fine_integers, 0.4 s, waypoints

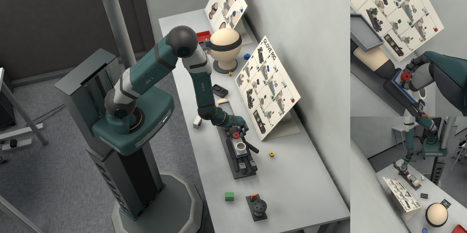R 357 307 130, 11 -7 -99, 58 81 1, 24, tips 15 26 124, 24 64 126, 6 66 125. Base. Camera 834 -439 1383, -47 42 -78, 77 63 -13
35732,30740,13048,9185,28725,-511,2442,1514,2552,12447,2412,6403,12596,579,6584,12548,0,0,0

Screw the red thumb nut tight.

35867,30606,13059,17370,28245,1881,345,1775,5366,11484,2195,5190,12078,579,5229,11957,8,0,-2
